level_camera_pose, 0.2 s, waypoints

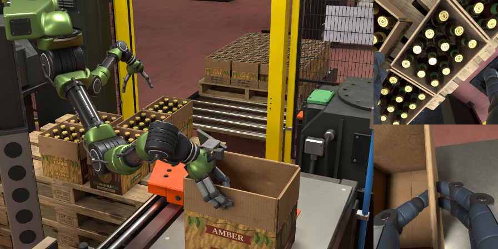R 86 684 1137, 56 78 -28, -47 1 -88, 0, tips 0 -9 144, 12 7 146, -12 8 146. L -284 868 2628, 5 100 8, 99 -6 14, 126, tips 0 75 145, 12 -74 147, -12 -74 147. Camera 1862, -1 38 92, 100 2 0
R521671534556578472453501412000t500500500i500500500m500500500 L429717907505600508599494514126t500500500i500500500m500500500

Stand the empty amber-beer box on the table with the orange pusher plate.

R520666533560577481455513412000t500526484i500477488m500479489
